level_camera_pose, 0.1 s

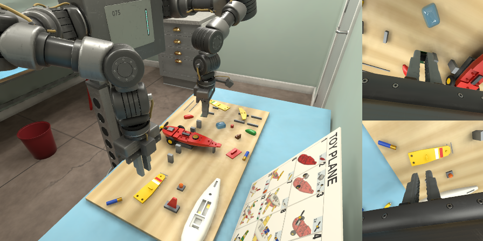R -119 444 428, 0 100 0, 62 0 79, 14. L 76 496 773, 0 100 0, -34 0 -94, 11. Camera 1364, -3 56 82, 100 4 0
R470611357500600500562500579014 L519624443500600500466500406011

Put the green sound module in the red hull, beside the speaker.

L517620430500600500461500408006
